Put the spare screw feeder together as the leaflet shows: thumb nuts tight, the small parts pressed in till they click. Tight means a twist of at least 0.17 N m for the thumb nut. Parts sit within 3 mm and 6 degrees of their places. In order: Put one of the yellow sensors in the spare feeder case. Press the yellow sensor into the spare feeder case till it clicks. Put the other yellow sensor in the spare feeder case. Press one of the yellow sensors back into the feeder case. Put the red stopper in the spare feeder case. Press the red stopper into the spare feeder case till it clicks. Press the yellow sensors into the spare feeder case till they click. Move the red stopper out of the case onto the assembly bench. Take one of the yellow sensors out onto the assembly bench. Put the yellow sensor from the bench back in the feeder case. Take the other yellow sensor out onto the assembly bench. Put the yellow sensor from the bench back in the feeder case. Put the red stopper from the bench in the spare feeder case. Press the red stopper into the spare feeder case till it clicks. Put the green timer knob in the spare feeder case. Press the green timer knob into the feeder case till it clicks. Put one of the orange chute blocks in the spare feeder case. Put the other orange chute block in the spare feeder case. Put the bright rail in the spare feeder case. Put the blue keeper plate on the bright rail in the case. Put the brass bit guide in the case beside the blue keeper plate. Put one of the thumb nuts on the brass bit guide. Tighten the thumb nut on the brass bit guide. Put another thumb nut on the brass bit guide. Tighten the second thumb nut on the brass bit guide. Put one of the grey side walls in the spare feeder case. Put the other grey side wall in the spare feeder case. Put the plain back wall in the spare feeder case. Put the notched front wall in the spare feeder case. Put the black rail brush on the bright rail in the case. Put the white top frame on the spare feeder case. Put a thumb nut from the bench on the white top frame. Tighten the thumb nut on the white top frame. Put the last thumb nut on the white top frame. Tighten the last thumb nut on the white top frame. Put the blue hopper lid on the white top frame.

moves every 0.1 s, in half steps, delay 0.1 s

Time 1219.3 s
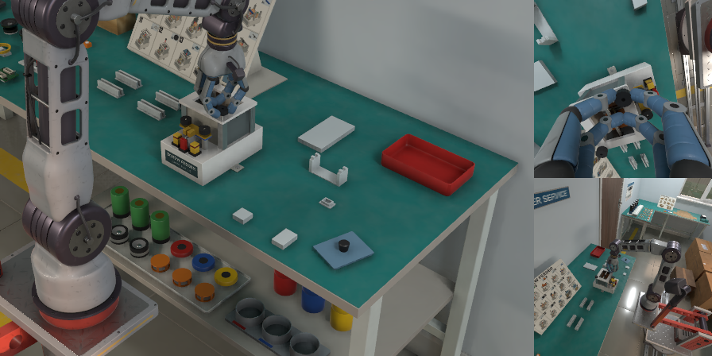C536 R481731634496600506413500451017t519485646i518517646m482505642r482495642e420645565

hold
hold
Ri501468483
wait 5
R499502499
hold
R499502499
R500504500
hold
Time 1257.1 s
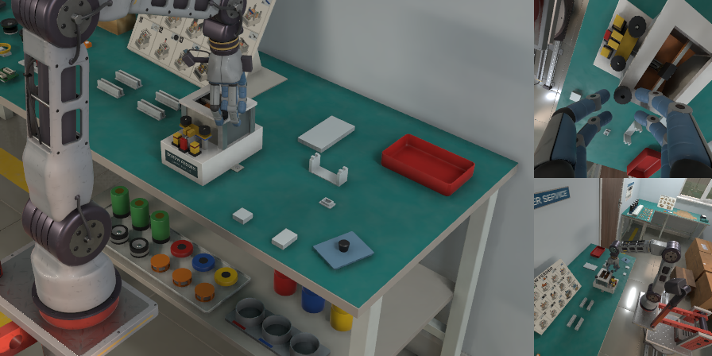C536 R487734630507600499511500599034t518475647i518525647m482524646r482475647e420645565

R499498507501458501500
R499500507501458501500
R500500506500458500500
R499500504500458500500
R498500506500458500500
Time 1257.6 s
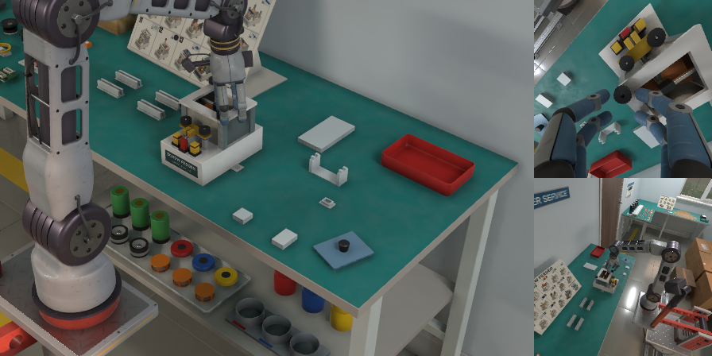C536 R487734632506600502474500597034t518475647i518525647m482524646r482475647e420645565

R495502506500458500500
R495502506500458500500
R498500506500460500500
R498500506500460500500
R498500506500458500500
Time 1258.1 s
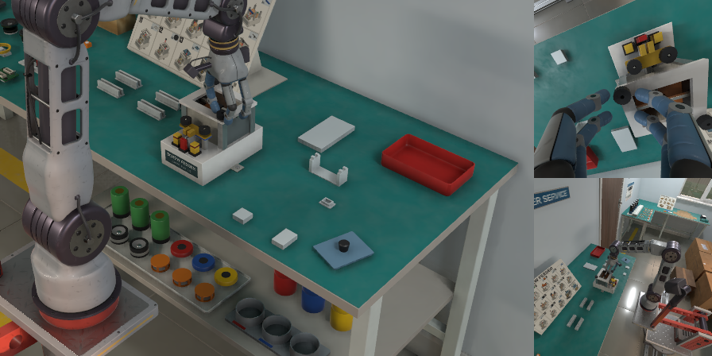C536 R486734633505600504442500581034t518475647i518525647m482524646r482475647e420645565

R496500504500458500500
R496500504500458500500
R496500504500458500500
R495500503500458500500
R496500502500458500500
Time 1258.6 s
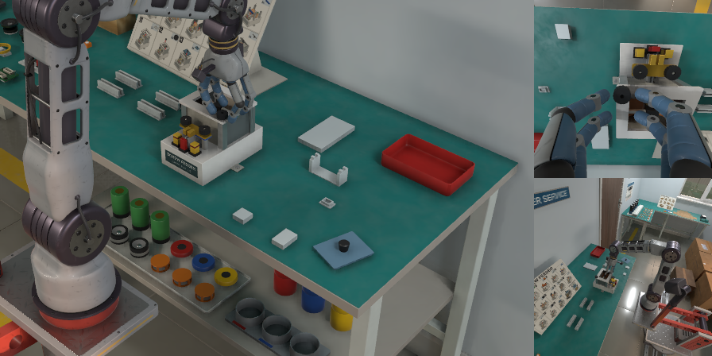C536 R485734635503600506416500555034t518475647i518525647m482524646r482475647e420645565

R494500500500458500500
R496500502500458500500
R493500502500458500500
R493500502500458500500
R493500502500458500500
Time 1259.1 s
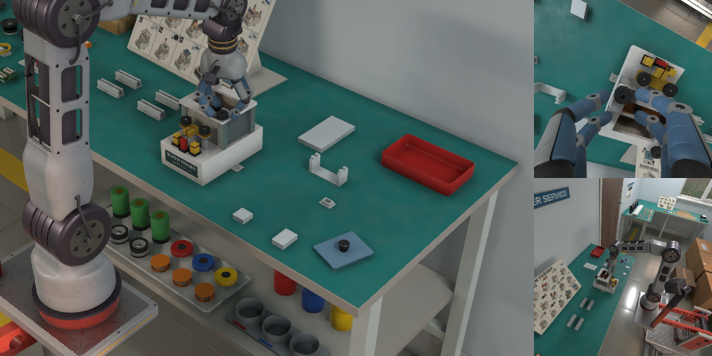C536 R483734635501600507402500521034t518475647i518525647m482524646r482475647e420645565

R494500500500458500500
R496500499500458500500
R496500499500460500500
R496500499500460500500
R494500500500458500500
